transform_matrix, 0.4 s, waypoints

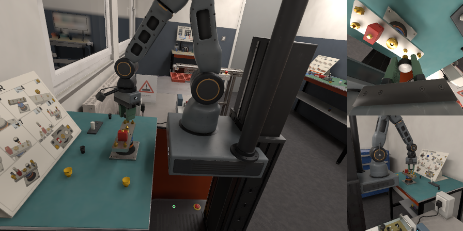R 342 -29 143, 0 0 -100, 75 -67 0, 28. Base. Camera 234 634 480, -10 -89 -44, -99 6 10
matrix: 0.666 0.746 0.000 0.342 0.746 -0.666 -0.002 -0.029 -0.001 0.002 -1.000 0.143; gripper: 0.028
base: 0.000 0.000 0.000

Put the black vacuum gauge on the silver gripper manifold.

matrix: 0.668 0.744 0.002 0.343 0.744 -0.668 -0.002 -0.029 0.000 0.003 -1.000 0.130; gripper: 0.000
